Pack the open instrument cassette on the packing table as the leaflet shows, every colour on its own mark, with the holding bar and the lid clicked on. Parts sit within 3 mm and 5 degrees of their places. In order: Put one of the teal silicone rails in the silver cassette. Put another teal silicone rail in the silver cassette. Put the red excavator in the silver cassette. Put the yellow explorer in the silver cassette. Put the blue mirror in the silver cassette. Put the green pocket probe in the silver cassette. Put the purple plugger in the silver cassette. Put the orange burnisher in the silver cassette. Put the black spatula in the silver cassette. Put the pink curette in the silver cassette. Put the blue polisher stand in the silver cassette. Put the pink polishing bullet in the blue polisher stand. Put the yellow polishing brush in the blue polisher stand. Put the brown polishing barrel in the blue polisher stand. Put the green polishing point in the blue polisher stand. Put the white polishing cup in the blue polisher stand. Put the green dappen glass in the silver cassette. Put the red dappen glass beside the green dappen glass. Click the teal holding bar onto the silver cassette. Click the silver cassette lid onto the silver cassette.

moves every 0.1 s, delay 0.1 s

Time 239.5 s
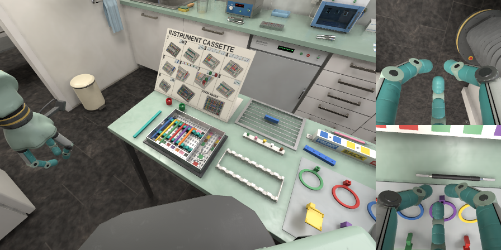C549 R676622295499600501548501412021t500482646i516509647m483509647e643543235 L410605312501600500599499516020t500518646i516491647m485491647e363544259 E489549

R516531490
R509524492500502499500
R505513494
hold
hold
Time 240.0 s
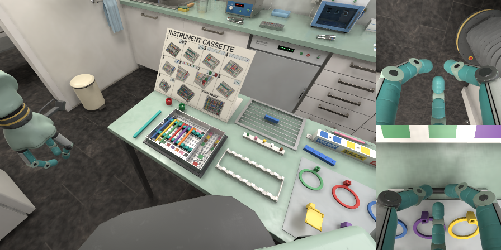C549 R683633291500600500544500410021t500482646i516509647m483509647e644547239 L410605312501600500599499516020t500518646i516491647m485491647e363544258 E489549

hold
hold
hold
R498498499
R497498499
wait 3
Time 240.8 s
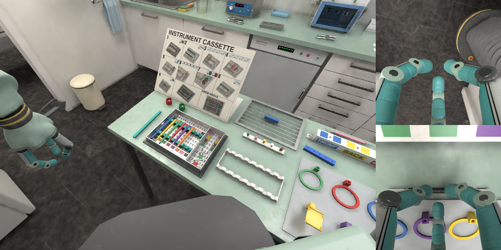C549 R682633291500600500544500410021t500482646i516509647m483509647e644547239 L410605312500600500599499516020t500518646i516491647m485491647e363544258 E489549

hold
R499500499
R500502499
R500504500
R500504500
R499505500
R498505499
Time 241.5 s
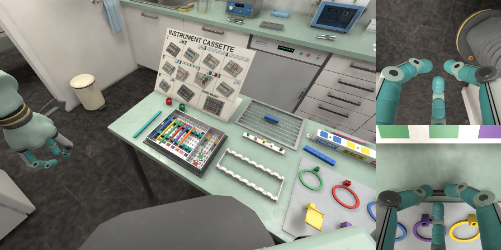C549 R683634292500600500544500410021t500482646i516509647m483509647e644548239 L410605312500600500599499516020t500518646i516491647m485491647e363544259 E489549

R498505499
R499505499
R500505500
R500505500
R500505500
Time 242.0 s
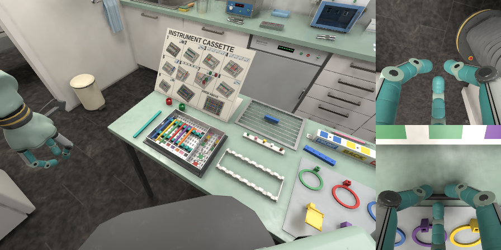C549 R682637292500600500544500410021t500482646i516509647m483509647e644549240 L410605312501600500599499516020t500518646i516491647m485491647e363544259 E489549

R500505499
R500505499
R499504499
R499498499i500501500m501500500
hold
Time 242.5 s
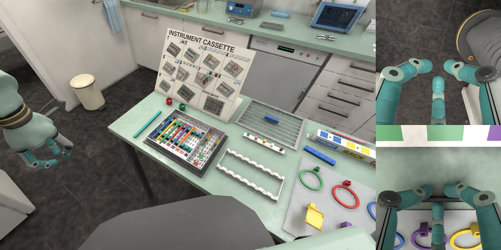C549 R683639292500600500544500410021t500482646i516509646m483509646e644550242 L410605312501600500599499516020t500518646i516491647m485491647e363544259 E489549

Rt500499500
hold
hold
hold
Rt500505500i496498500m504498500
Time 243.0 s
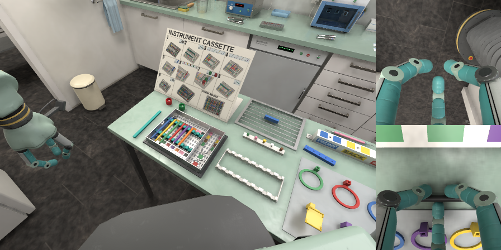C549 R683639292500600500544500410021t500481646i516509646m484509646e644549241 L410605312500600500599500516020t500518646i516491647m485491647e363544258 E489549

hold
Rt500505500i496498500m504498500
Rt500505500i496497500m505497500
Rt500505500i496497500m500500499
R499500499t500505500i495497500
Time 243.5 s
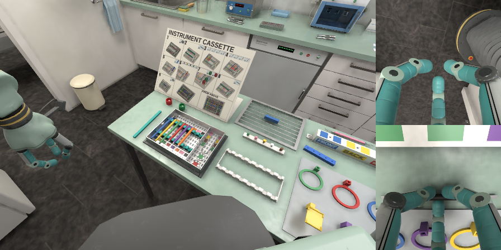C549 R683639292500600500544500410011t500487647i512507647m487507647e644549241 L410605312501600500599499516020t500518646i516491647m485491647e363544258 E489549

Rt500506499i494497499m500500499
Rt500506500i494497500
Rt500505500i495498500m501499500
Rt500503498i496498498m504497498
R499500498i496498496m505496497
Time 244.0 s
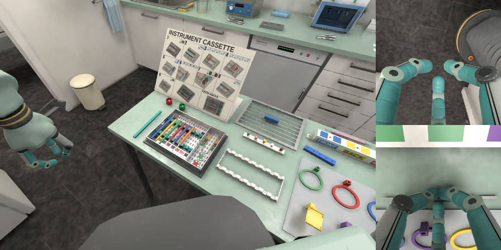C549 R683638292500600500544500410006t500492648i507504648m485509647e644549241 L410605312501600500599499516020t500518646i516491647m485491647e363544259 E489549

Rt500505497i494497496m508495497
R499499499
hold
R499500499
hold
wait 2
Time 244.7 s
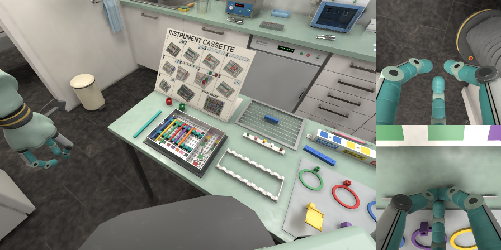C549 R683639292500600500544500410004t500493647i507503647m486508647e644549241 L410605312501600500599499516020t500518646i516491647m485491647e363544259 E489549

R499498499
R499497499
R500494499
R500491498
R500488498
R499487498
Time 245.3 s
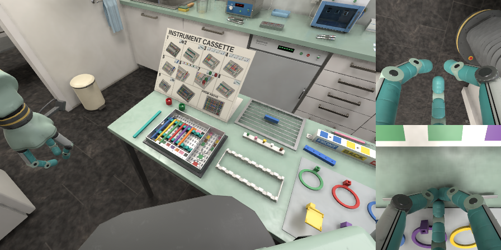C549 R682637292500600500544500410004t500493647i507503647m486508647e644549241 L410605312500600500599500516020t500518646i516491647m485491647e363544258 E489549

R499488499
R499490499
R499492499
R499494499
R499495499
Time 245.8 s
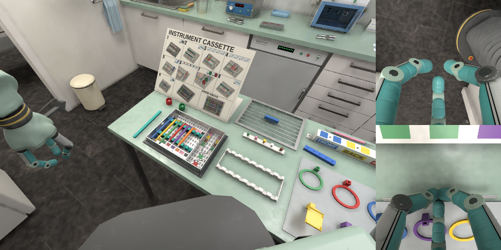C549 R683633292500600500544500410004t500493647i507503647m486508647e644547240 L410605312500600500599499516020t500518646i516491647m485491647e363544258 E489549

hold
hold
hold
R497496500
R493492502
R488487504500499500500
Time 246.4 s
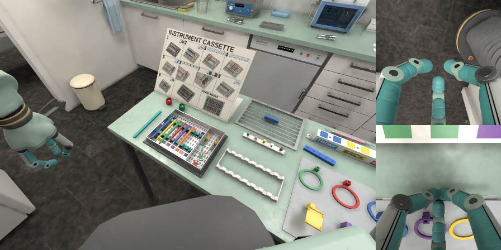C549 R682633292500600500544500410004t500493647i507503647m486508647e644547239 L410605312500600500599499516020t500518646i516491647m485491647e363544258 E489549

R483484506501498499500
R478483508
R474483509500498500500
R471486511500496500500
R470489511500493500500e500497499
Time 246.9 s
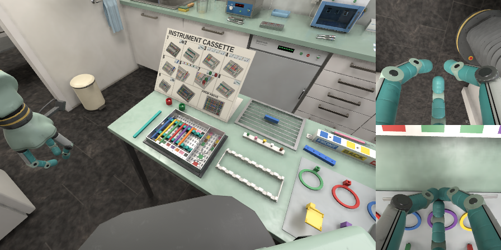C549 R674627296501600501546500411004t500493647i507503647m486508647e643543236 L410605312500600500599499516020t500518646i516491647m485491647e363544259 E489549

R468493511500491500500
R467495511500491501500
R468497511500491501500
R468498511500491500500
R468499512500490500500
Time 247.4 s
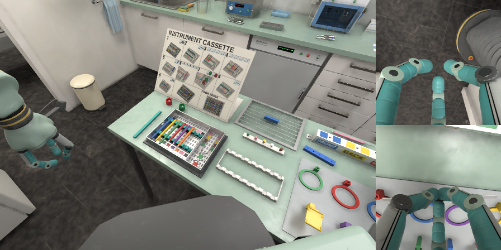C549 R661625300500600500557500418004t500493647i507503647m486508647e643542236 L410606312500600500599500516020t500518646i516491647m485491647e363544259 E489549

R467499512500491500500
R467499511500491500500e501504507
R467498510500491500500
R467497511501490500500
R468497512500491501500
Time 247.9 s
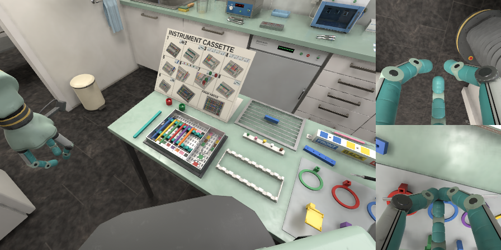C549 R648625306501600500568500426004t500493647i507503647m486508647e643543238 L410606312500600500599500516020t500518646i516491647m485491647e363544258 E489549

R470497512500491500500
R470497511500491500500
R469498510500491500500
R468499510500491500500
R467499511500491500500
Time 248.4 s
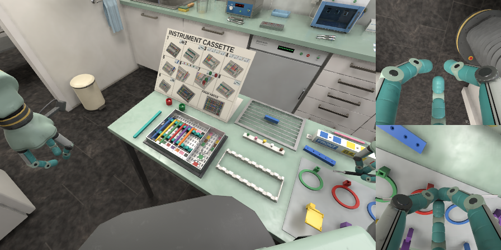C549 R636624310501600501576500435004t500493647i507503647m486508647e644543243 L410606312500600500599500516020t500518646i516491647m485491647e363544258 E489549

R467499511500490500500
R467499511500490500500
R467498511500491501500
R468498511500491500500
R469497511500491500500
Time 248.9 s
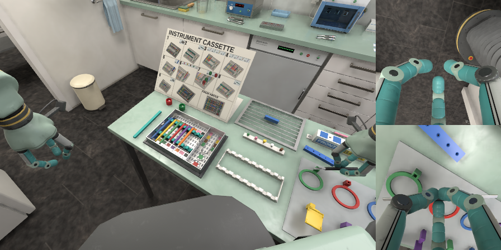C549 R621625316500600500585500447004t500493647i507503647m486508647e644546251 L410606312500600500599499516020t500518646i516491647m485491647e363544258 E489549

R469498510501491500500
R470498510501491500500
R470499510500491500500
R470499510500491500500
R469499510500491500500
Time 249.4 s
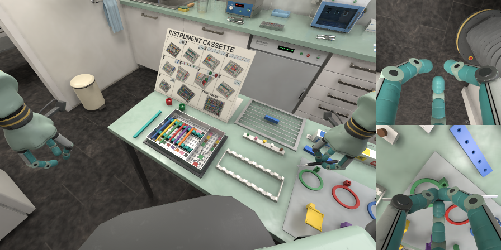C549 R608624321501600501591500459004t500493647i507503647m486508647e643549260 L410606311501600500599499516020t500518646i516491647m485491647e363544258 E489549

R468499510500491500500
R468499510500490500500
R468498510500490500500
R469498510500491500500
R468498510500491500500
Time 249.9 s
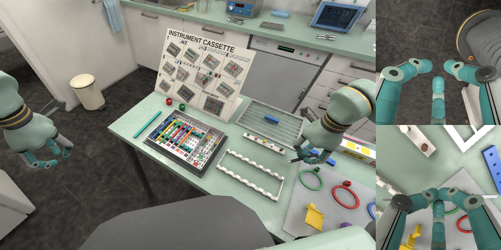C549 R595624325500600501596500472004t500493647i507503647m486508647e640555270 L410606311501600500599499516020t500518646i516491647m485491647e363544258 E489549

R468500510500492500500
R467500509500492500500
R466501508500492500500
R466501507500492500500e485509531
R466500506501492500500
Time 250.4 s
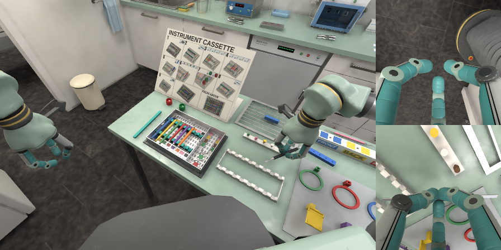C549 R581625329500600500599500484004t500493647i507503647m486508647e636560283 L410606311501600500599499516020t500518646i516491647m485491647e363544258 E489549

R467499505501492500500
R467498504500492500500
R468498504500492501500
R468498505500492501500
R468498505500492500500
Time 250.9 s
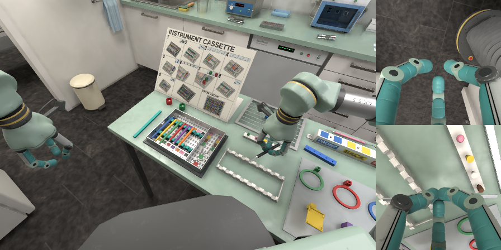C549 R569624331500600501600500493004t500493647i507503647m486508647e629562293 L410604313501600500599499515020t500518646i516491647m485491647e363543260 E489549

R467499506500492500500
R466499506500492500500
R467498507500493500500
R467497507500492500500
R468498507500492500500
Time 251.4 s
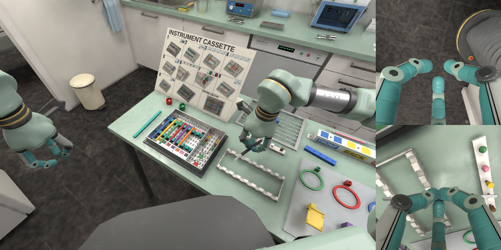C549 R554624334500600501600500506004t500493647i507503647m486508647e620565304 L410604313501600500599499515020t500518646i516491647m485491647e363543260 E489549

R468499507500492500500
R468500507500492500500
R468499507501492500500
R468500506501492500500
R468500506501492500500
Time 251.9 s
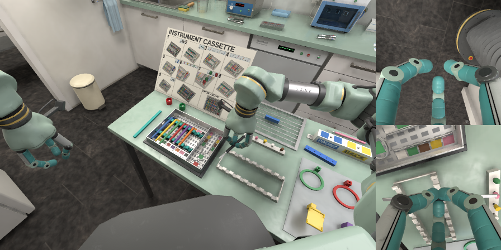C549 R541624338500600501598500518004t500493647i507503647m487508647e609566315 L410604313501600500599499515020t500518646i516491647m485491647e363543260 E489549

R467500506500492500500
R466499507500492501500
R466498506500493501500
R467498506500492501500
R468499505500492500500
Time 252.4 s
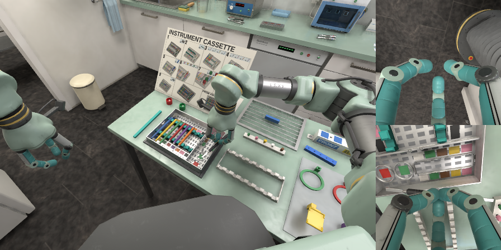C549 R526624341500600501596500529001t500494647i506504647m490506646e596566323 L410604312501600500599499515020t500518646i516491647m485491647e363543260 E489549

R469500506500492500500
R502499499500500500500
hold
hold
hold
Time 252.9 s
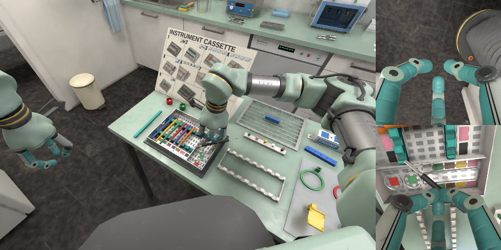C549 R522624342500600500594499533000t500494647i506504647m491505645e591566325 L411605312501600500599499515020t500518646i516491647m485491647e364543259 E489549

hold
R500499500498499500500
R500499500496498499500
R501498501493497499500t500502499i497497498m501499500
R502498501491496498500t500497500i501500500m499500501
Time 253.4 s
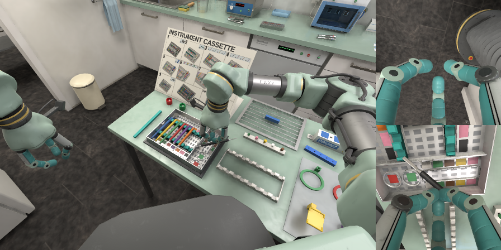C549 R523624342500600498594500534000t500494647i506504647m491505645e591566325 L410604312501600500599499515020t500518646i516491647m485491647e363543260 E489549

R502499503488495498500t500494500i504501500m498501501
R501499503487494497500i504502500
R501500504486493497500t500495500i505502500m497502501
R501499504486493497500t500496500i504502500m497502500
R502499504486493497500t500496500i504502500m497502500
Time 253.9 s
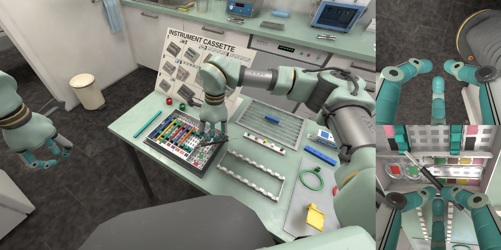C549 R523624343505598480591504541009t500487647i511506647m489506647e586564328 L410604312501600500599499515020t500518646i516491647m485491647e363543260 E489549

R502498504486494498500t500497500i504502500m497502500
R501498504486493498500t500497500i503502500m497502500
R501499504485493497500t500496500i504502500m496502500
R501500503485493497500i503502500
R502500503486494497500t500497500i503502500m497502500
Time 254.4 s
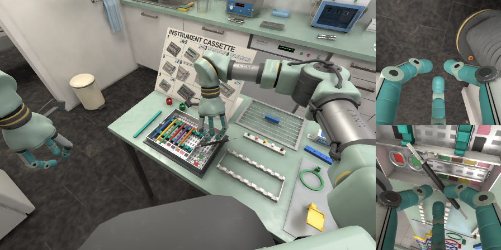C549 R524624344510592462587510548019t500482647i515509646m485509646e578561331 L411604312501600500599499515020t500518646i516491647m485491647e363543260 E489549

R502501502488494497500
R501500502490495498500t500498500i502501500m498501500
R501499501492496498500
R501499501494497499500
R501499500
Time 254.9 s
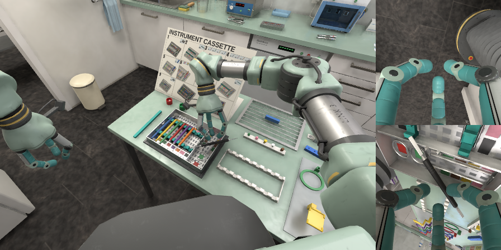C549 R524624345518583447583516553027t500478647i519511646m481511646e568558333 L411604312501600500599499515020t500518646i516491647m485491647e363543259 E489549

hold
hold
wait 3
R503500498
hold
hold
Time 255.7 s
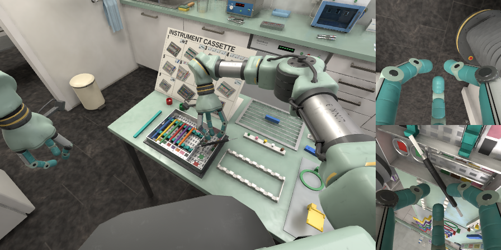C549 R524624345519582445583517553028t500478647i519511646m481511646e566558334 L411604312501600500599499515020t500518646i516491647m485491647e363543259 E489549

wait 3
R502500498
R502502497
R502504496
R502505496
R502505496
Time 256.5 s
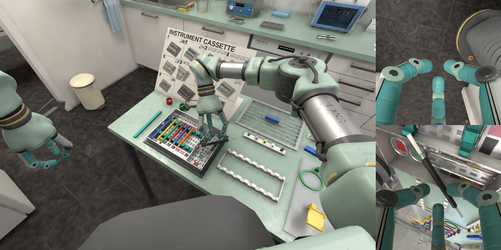C549 R525625345519582445583517553028t500478647i519511646m481511646e567559333 L411604312501600500599499515020t500518646i516491647m485491647e363543259 E489549

R502506496
R502506496
R502506495
R502505495
R503505495
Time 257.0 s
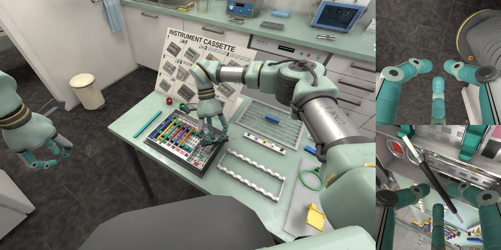C549 R525628344519582445583517553028t500478647i519511646m481511646e568561333 L411604312501600500599499515020t500518646i516491647m485491647e363543259 E489549

R502504495
R502504495
R501503495
hold
R501501498
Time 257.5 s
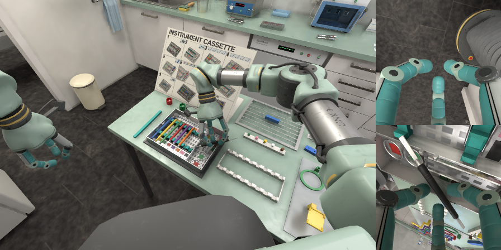C549 R526630342519582445583517553028t500478647i519511646m481511646e569563333 L411604312501600500599499515020t500518646i516491647m485491647e363543259 E489549

hold
hold
hold
Rt500504500i497498500m503498500
Rt500505500i496498500m504498500
Rt500505500i496498500m504498500
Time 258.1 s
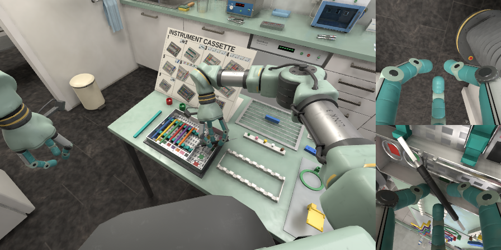C549 R526631342519582445583517553026t500479647i519511646m481511646e569563333 L411604312501600500599499515020t500518646i516491647m485491647e363543259 E489549

Rt500505500i496498500m504498500
Rt500505500i496498500m504498500
Rt500505500i496497500m504498500
Rt500499500i500499500m504497500
Rt500499500m505497500
